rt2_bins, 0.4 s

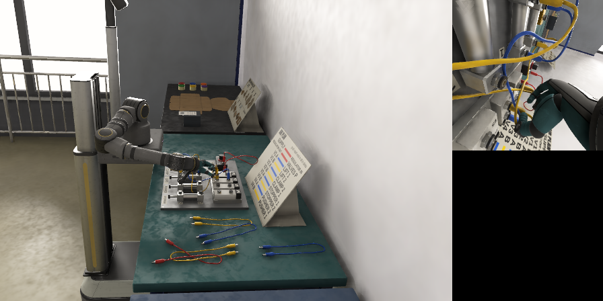R 428 -241 86, 87 -7 -49, 12 99 8, 13, tips 14 21 90, 14 57 92, 6 36 62. Base. Camera 295 -1745 832, 11 92 -39, 99 -9 6

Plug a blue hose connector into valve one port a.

0 108 130 173 128 134 122 214 129 128 128 129 128 127 128 128 128 128 128 128
